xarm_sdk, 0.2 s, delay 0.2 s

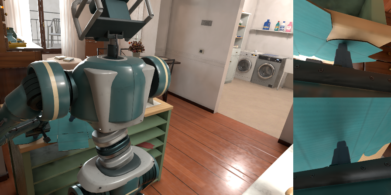R 554 -52 35, 39 33 -86, -1 93 36, 0. L 494 167 18, 63 0 -77, 0 100 0, 0. Base. Camera -579 383 663, 69 -63 -36, -65 -76 10
right.set_servo_cartesian([553.8, -52.4, 34.6, 157.4, 21.2, 171.8])
right.set_gripper_position(0)
left.set_servo_cartesian([494.1, 167.0, 18.3, 179.9, 39.3, -179.9])
left.set_gripper_position(0)
base.move(0.0, 0.0, 0.0)

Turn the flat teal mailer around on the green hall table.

right.set_servo_cartesian([645.1, -118.7, 35.1, 173.2, 35.2, 176.9])
left.set_servo_cartesian([494.0, 166.7, 13.5, 179.8, 38.9, -179.9])
